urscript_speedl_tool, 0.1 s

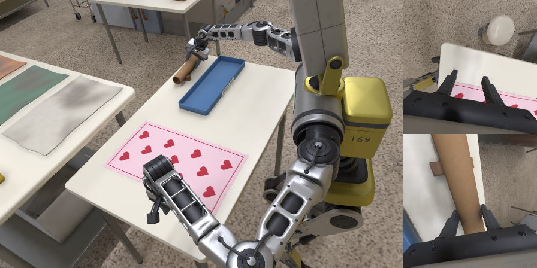R -154 811 1320, -45 87 22, -78 -50 38, 49. L -169 741 412, 0 100 0, -87 0 49, 56. Base. Camera 1668, -9 71 70, 99 13 0

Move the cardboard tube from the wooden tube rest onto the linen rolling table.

speedl(in_tool([0.002, 0.003, 0.000, 0.00, 0.00, 0.00]), a=5) # right
rq_move(156) # right
speedl(in_tool([0.000, 0.000, 0.000, 0.00, 0.00, 0.00]), a=5) # left
rq_move(125) # left
set_base([0.000, 0.000, 0.00])
